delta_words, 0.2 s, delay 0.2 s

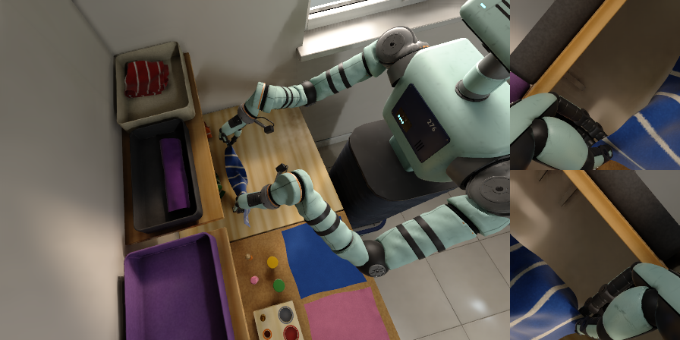R -133 669 395, -22 97 -8, -92 -23 -32, 0, tips 13 31 105, 18 42 105, 3 42 106. L -77 670 169, -23 97 -4, 96 24 16, 0, tips 14 -34 103, 18 -47 104, 3 -46 104. Base. Camera 955, -6 92 40, 100 7 0

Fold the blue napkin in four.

R left 1 up 3 tipaway 0t501513496i499492497m501496498 L left 1 up 3 tipaway 0t500496498i499504499m500501500 B500500500
